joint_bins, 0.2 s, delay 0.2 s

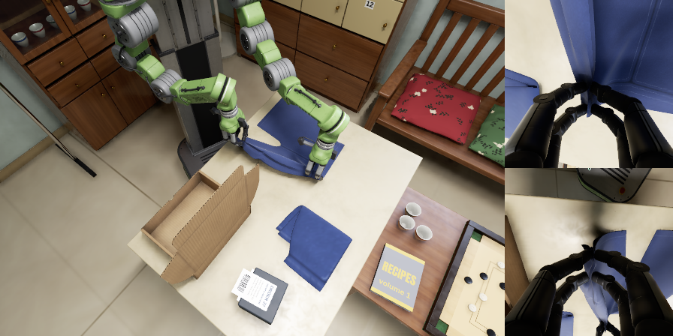R joints -26 -31 79 75 115 157 21, 407 -29 113, 8 9 -99, -48 88 4, 1, tips 18 -3 146, 18 14 146, -18 10 146, -18 -7 146. L joints 0 29 31 46 53 -127 -12, 648 162 62, 8 -13 -99, -51 85 -15, 0, tips 18 6 146, 18 -10 146, -18 -7 146, -18 9 146. Torso joints 655. Base. Camera 1013 -285 995, -46 24 -86, 49 87 -2

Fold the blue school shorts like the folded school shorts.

118 129 133 128 124 135 135 0 128 128 128 128 128 128 128 128 128 128 128 128 136 119 135 135 141 125 122 1 128 128 128 128 128 128 128 128 128 128 128 128 128 128 128 128
